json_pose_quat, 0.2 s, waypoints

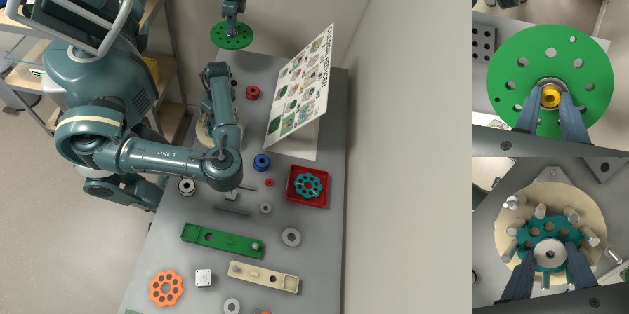R 347 -22 111, 0 0 -100, 73 68 0, 39. L 416 333 205, 0 0 -100, 33 94 -1, 23. Base. Camera 330 -622 883, 7 50 -86, 100 -8 3
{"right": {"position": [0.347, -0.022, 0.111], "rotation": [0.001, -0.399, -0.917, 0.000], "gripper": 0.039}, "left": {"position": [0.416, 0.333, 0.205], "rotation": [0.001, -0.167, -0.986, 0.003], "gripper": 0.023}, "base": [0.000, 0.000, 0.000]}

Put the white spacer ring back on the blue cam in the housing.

{"right": {"position": [0.347, -0.022, 0.101], "rotation": [0.000, -0.399, -0.917, -0.002], "gripper": 0.034}, "left": {"position": [0.416, 0.332, 0.206], "gripper": 0.014}}
